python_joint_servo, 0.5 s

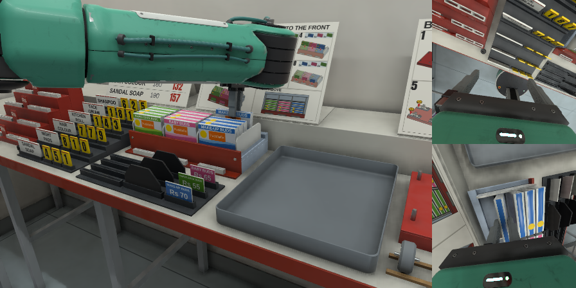R joints 77 44 -76 69 -93 100 -52, 677 -371 956, -19 5 -98, -95 22 19, 18. L joints 76 46 -57 107 87 -115 58, 557 249 1102, 0 0 -100, 0 -100 0, 110. Torso joints 657. Base. Camera -194 -627 1226, 87 32 -38, 33 -94 -5
right.servo_j([1.351, 0.770, -1.326, 1.212, -1.625, 1.746, -0.907])
right.gripper.move(0.018)
left.servo_j([1.333, 0.795, -0.996, 1.865, 1.518, -2.001, 1.011])
left.gripper.move(0.110)
torso.move(0.657)
base.move(0.000, 0.000, 0.000)

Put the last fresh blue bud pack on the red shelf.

right.servo_j([1.332, 0.771, -1.330, 1.216, -1.631, 1.724, -0.906])
right.gripper.move(0.014)
